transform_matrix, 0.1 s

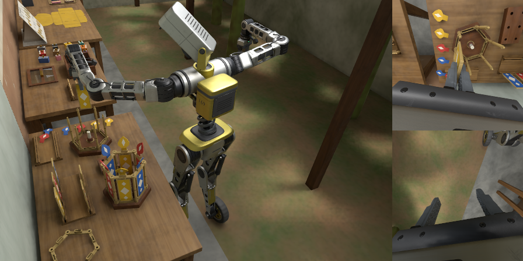R 283 -542 363, 0 0 -100, -24 97 0, 77. L 516 437 340, 0 0 -100, -90 44 0, 5. Base. Camera -952 873 1233, 59 -51 -63, -62 -78 5
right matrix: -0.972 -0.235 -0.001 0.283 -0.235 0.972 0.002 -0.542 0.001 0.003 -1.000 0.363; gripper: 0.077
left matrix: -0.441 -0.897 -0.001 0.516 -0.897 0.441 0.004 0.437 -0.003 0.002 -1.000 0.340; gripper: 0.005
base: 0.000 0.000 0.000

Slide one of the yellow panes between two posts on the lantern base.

left matrix: -0.443 -0.896 0.002 0.516 -0.896 0.443 0.004 0.437 -0.004 -0.001 -1.000 0.301; gripper: 0.000
